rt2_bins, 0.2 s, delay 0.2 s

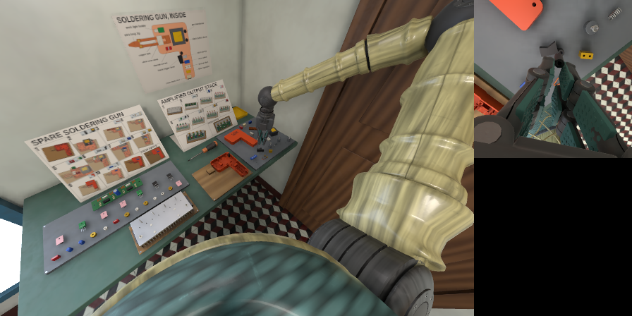R 633 -443 912, -1 -1 -100, -70 -71 1, 9. Base. Head -27 47. Camera 121 -37 1454, 61 -30 -73, -45 -89 0

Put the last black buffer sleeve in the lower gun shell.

0 131 169 128 128 128 128 239 128 128 128 128 128
